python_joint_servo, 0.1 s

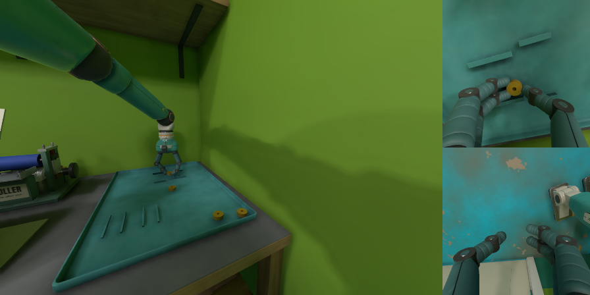R joints -1 34 -76 53 -31 -18 37, -83 -336 346, 0 0 -100, 34 94 0, 33, tips 0 -26 146, 12 24 147, -12 24 147. L joints 84 87 -108 52 -53 62 117, 435 669 819, 0 0 -100, -81 58 0, 15, tips 0 15 143, 12 -18 145, -12 -15 145. Torso joints 449. Base. Head 46 11. Camera 170 67 1047, 68 70 -19, 72 -70 0
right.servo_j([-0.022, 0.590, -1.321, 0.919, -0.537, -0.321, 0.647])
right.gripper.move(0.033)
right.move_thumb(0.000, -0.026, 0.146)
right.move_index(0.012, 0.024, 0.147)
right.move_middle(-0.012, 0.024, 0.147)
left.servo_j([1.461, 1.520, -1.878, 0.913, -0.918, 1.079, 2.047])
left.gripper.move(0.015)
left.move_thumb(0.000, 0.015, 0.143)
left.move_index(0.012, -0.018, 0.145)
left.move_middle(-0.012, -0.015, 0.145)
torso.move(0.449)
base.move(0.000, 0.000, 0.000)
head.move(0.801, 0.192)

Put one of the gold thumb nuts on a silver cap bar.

right.servo_j([-0.021, 0.591, -1.322, 0.922, -0.535, -0.323, 0.646])
left.servo_j([1.458, 1.519, -1.879, 0.912, -0.918, 1.077, 2.045])
left.gripper.move(0.000)
left.move_thumb(0.000, -0.009, 0.131)
left.move_index(0.012, 0.005, 0.136)
left.move_middle(-0.012, 0.003, 0.138)
head.move(0.801, 0.191)
